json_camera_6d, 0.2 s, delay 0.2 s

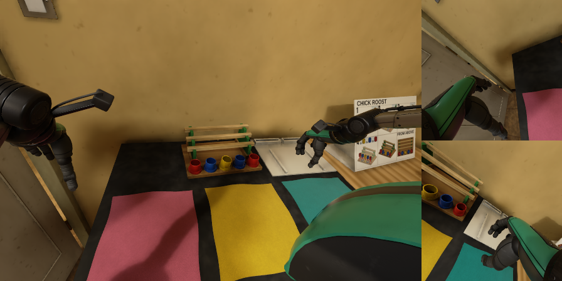R 320 57 623, -9 82 57, -11 -57 81, 49, tips 15 15 125, 24 78 126, 6 79 126, -10 40 66, -21 39 60. L -305 58 396, -8 82 56, 61 49 -62, 96, tips 15 12 123, 21 -106 124, 4 -106 125, -13 -107 122, -28 -104 102. Base. Head -38 28. Camera 1302, 8 -82 -56
{"right": {"position": [0.320, 0.057, 0.623], "rotation": [-0.989, -0.012, -0.144, -0.111, -0.575, 0.811], "gripper": 0.049, "thumb": [0.015, 0.015, 0.125], "index": [0.024, 0.078, 0.126], "middle": [0.006, 0.079, 0.126], "ring": [-0.010, 0.040, 0.066], "little": [-0.021, 0.039, 0.060]}, "left": {"position": [-0.305, 0.058, 0.396], "rotation": [0.789, -0.289, 0.542, 0.609, 0.489, -0.625], "gripper": 0.096, "thumb": [0.015, 0.012, 0.123], "index": [0.021, -0.106, 0.124], "middle": [0.004, -0.106, 0.125], "ring": [-0.013, -0.107, 0.122], "little": [-0.028, -0.104, 0.102]}, "base": [0.000, 0.000, 0.000], "head": [-0.662, 0.490]}

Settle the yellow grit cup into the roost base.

{"right": {"position": [0.248, 0.053, 0.634], "rotation": [-0.982, -0.170, -0.088, 0.028, -0.582, 0.813], "gripper": 0.053, "thumb": [0.015, 0.013, 0.125], "index": [0.023, 0.081, 0.126], "middle": [0.006, 0.081, 0.126], "ring": [-0.010, 0.041, 0.065], "little": [-0.021, 0.039, 0.059]}, "left": {"position": [-0.305, 0.057, 0.396], "rotation": [0.789, -0.289, 0.542, 0.609, 0.489, -0.625], "gripper": 0.096, "thumb": [0.015, 0.012, 0.123], "index": [0.021, -0.106, 0.124], "middle": [0.004, -0.106, 0.125], "ring": [-0.013, -0.107, 0.122], "little": [-0.028, -0.104, 0.102]}, "base": [0.000, 0.000, 0.000], "head": [-0.662, 0.490]}
